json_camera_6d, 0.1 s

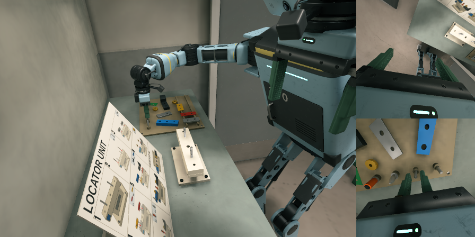R -154 -22 1027, 6 85 52, 18 51 -84, 24. L 203 -19 338, 6 86 51, -36 -46 81, 110. Base. Camera 1407, -5 -86 -51
{"right": {"position": [-0.154, -0.022, 1.027], "rotation": [0.983, -0.140, 0.120, 0.175, 0.507, -0.844], "gripper": 0.024}, "left": {"position": [0.203, -0.019, 0.338], "rotation": [-0.931, 0.233, -0.282, -0.361, -0.463, 0.810], "gripper": 0.110}, "base": [0.000, 0.000, 0.000]}

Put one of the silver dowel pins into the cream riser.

{"right": {"position": [-0.153, -0.014, 1.032], "rotation": [0.983, -0.139, 0.121, 0.175, 0.506, -0.844], "gripper": 0.024}, "left": {"position": [0.203, -0.019, 0.338], "rotation": [-0.931, 0.233, -0.282, -0.361, -0.463, 0.810], "gripper": 0.110}, "base": [0.000, 0.000, 0.000]}
